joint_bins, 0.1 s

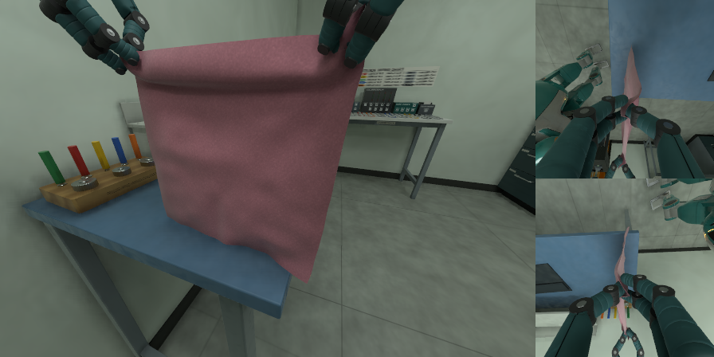R joints 118 71 -85 127 -69 58 100, 362 -59 1106, 15 39 -91, -94 34 -1, 0, tips 0 -5 146, 12 2 147, -12 0 147. L joints 135 66 -123 96 -33 68 12, 445 164 1108, -11 -32 -94, 94 -34 1, 0, tips 0 6 146, 12 -4 147, -12 -2 147. Torso joints 481. Base. Head 0 26. Camera 200 0 1067, 90 0 -43, 0 -100 0

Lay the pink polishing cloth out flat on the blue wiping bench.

124 127 126 125 125 126 125 0 128 128 128 128 128 128 128 128 128 124 124 129 124 128 126 126 0 128 128 128 128 128 128 128 128 128 128 128 128 128 128 128
